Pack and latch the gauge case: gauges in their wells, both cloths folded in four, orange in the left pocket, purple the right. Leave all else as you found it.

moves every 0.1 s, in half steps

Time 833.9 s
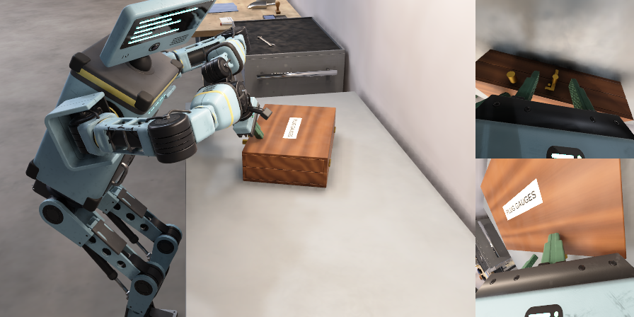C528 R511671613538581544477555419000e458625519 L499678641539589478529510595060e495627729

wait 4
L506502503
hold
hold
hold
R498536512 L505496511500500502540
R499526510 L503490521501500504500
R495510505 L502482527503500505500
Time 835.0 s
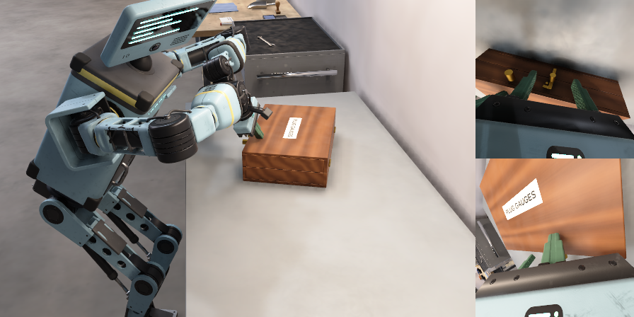C528 R511671613538581544477554419000e458625519 L499677643539590478529511595069e494627731

R492494501499498504530 L502476531505500505500
R485480492502498500500 L499474534505500507500e480480527
R478472481504500499500 L497472536505500507500
R477468477506500497500 L497470534505500505500
R479466477508498497500 L499472536507500507510
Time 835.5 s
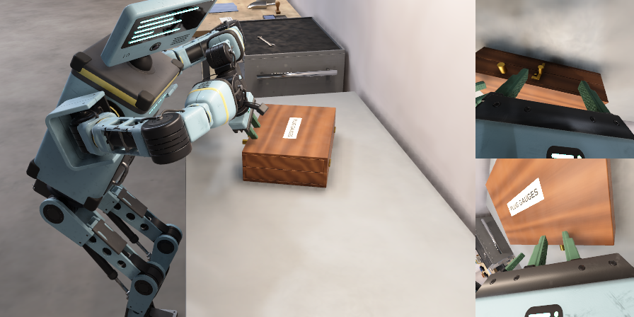C528 R508666611537581546477556420030e454623515 L499670651534592482529508595100e489623739

R479468479508498497500 L499476538505500507500
R475468478506498497540 L498478542505500507500
R471472480506498497540 L496480544505500507500
R471476480508498497540e462500470 L496480544505500507500
R469480479508500497540e458500470 L498482544505500507500
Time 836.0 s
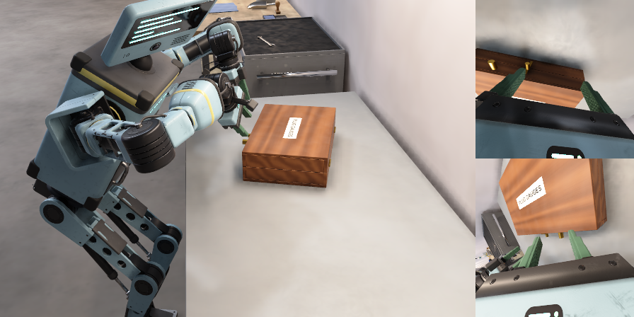C528 R500657604539575553481563425060e444623507 L498663664527595487529505596110e482622747

R467482479509500495540e456504470 L498482544507500507500
R465482479509498495536 L498482544507500507500
R465482479509498495500 L498482542505500507500
R469484479508500497500 L496486540505500507500
R474486484506500497500 L497486534503500505500
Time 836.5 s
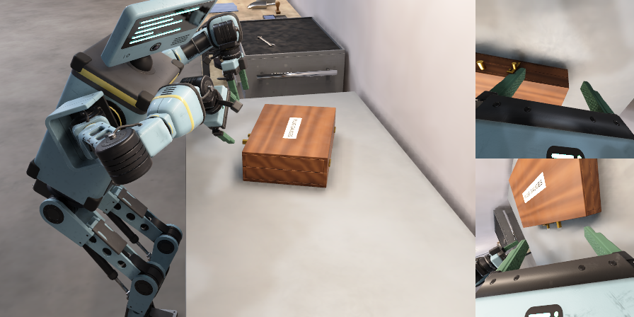C528 R492652599542570558484569429110e432626499 L497659674522597491529503596110e476623754

R482490487505498497500 L498490526503500505500
R487494492 L499494518
R495498495502500500500 L501498508
hold
R500500500
